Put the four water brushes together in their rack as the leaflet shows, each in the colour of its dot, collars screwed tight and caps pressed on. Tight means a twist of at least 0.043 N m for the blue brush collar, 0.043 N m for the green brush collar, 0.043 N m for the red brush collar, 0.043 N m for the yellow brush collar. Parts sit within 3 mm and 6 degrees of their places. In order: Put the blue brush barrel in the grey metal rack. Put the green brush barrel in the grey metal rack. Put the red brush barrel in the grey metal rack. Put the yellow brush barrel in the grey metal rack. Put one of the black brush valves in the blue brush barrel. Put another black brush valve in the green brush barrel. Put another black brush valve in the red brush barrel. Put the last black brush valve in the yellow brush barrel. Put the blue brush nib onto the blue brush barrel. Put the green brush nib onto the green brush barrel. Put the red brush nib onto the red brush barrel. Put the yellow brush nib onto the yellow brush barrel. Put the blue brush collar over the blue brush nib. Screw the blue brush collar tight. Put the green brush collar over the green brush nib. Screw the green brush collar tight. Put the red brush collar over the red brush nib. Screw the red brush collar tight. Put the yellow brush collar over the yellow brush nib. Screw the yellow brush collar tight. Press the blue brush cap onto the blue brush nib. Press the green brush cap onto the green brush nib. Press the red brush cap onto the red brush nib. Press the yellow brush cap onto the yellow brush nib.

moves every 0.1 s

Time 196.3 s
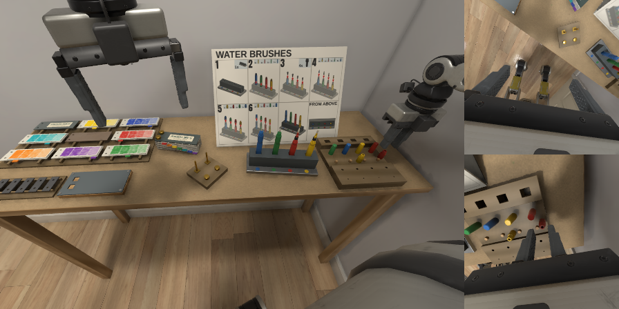C545 R615596354499600500600501506024e617527283 L465541313500600500591500541110e411506269

hold
hold
hold
R500505500
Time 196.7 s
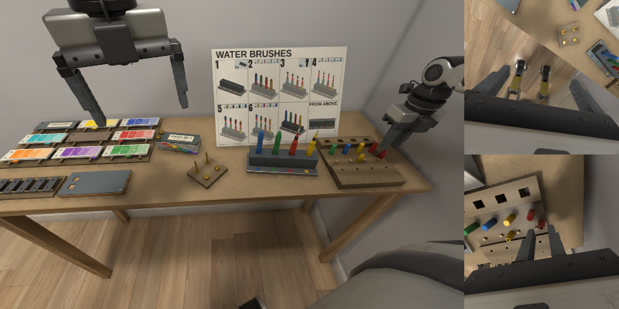C545 R615596354500600500600500506024e617527283 L465541314500600500591500541110e411506269

R500511500
R500517500
R500519500
R499515500
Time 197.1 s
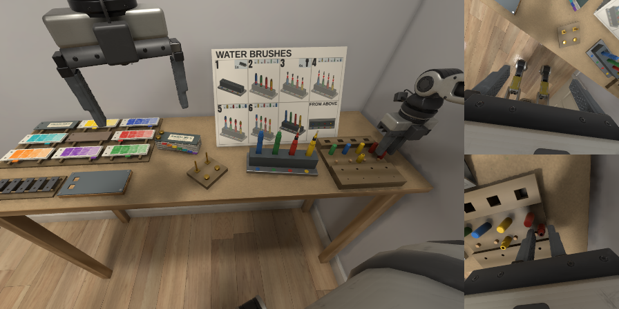C545 R615603354500600500600500506024e617528284 L465541314500600500591500541110e411506269

R500509500
R500504500
hold
hold
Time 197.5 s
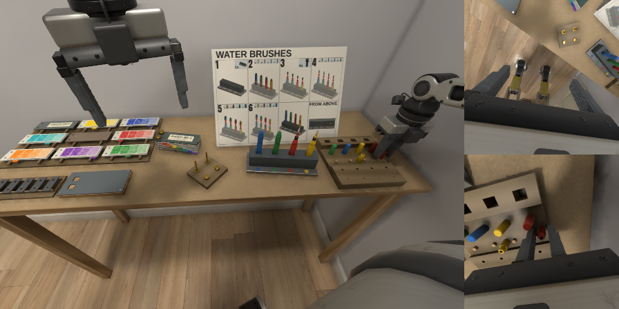C545 R615605354500600500600500506024e616528285 L465541314500600500591500541110e411506269

R500500500500500500476
hold
hold
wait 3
R500495500
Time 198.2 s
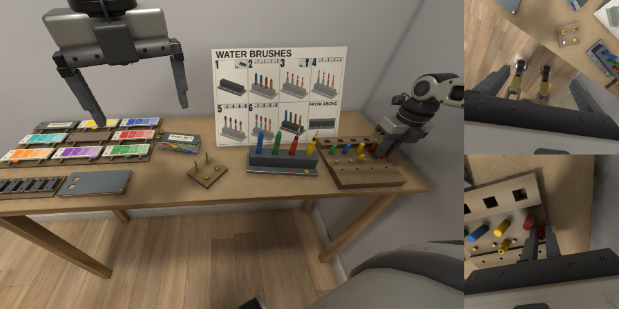C545 R615605354500600500600500506014e616529285 L465541314500600500591500541110e411506269

R499489500500499500500
R495482499500494500500
R490478499500489500500
R481475499500485500500
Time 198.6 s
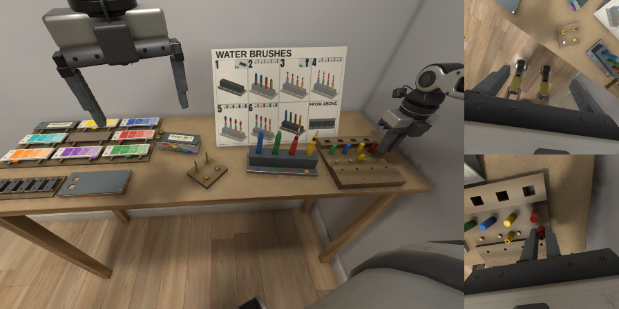C545 R612598354500600500599500515014e617527283 L465541314500600500591500541110e411506269

R475475498500483500500
R471476498500482500500
R469478498500481500500
R467480498499481500500
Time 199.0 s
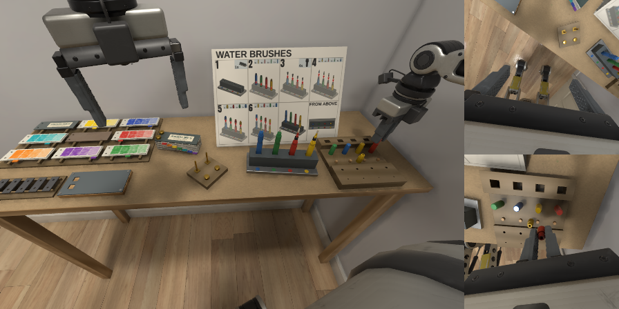C545 R600588353500600501592500540014e617526283 L465541314500600500591500541110e411506270

R467481498499482500500
R467482498500482500500
R466482498500482500500
R465483498500482500500
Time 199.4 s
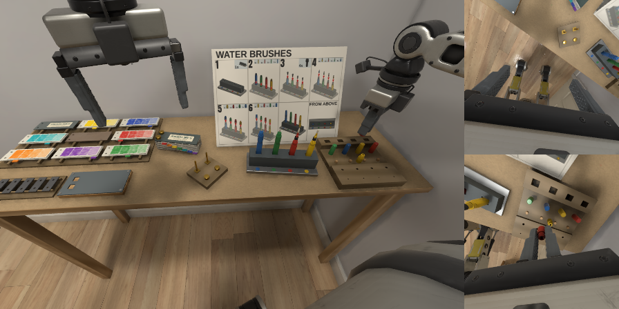C545 R586579352501600500577499563014e616528286 L465541314500600500591500541110e411506269

R465484498500481501500
R465485497500481501500
R464486497499482500500
R464488498499482500500e488506521
